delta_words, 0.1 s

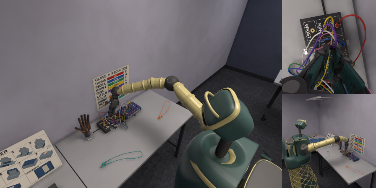R -248 1015 1134, -24 97 -9, -32 1 95, 11. Base. Camera 1152, 2 58 82, 100 -3 0

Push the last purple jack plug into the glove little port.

R right 2 down 32 cw 1 tipleft 2 close 11 B500500500
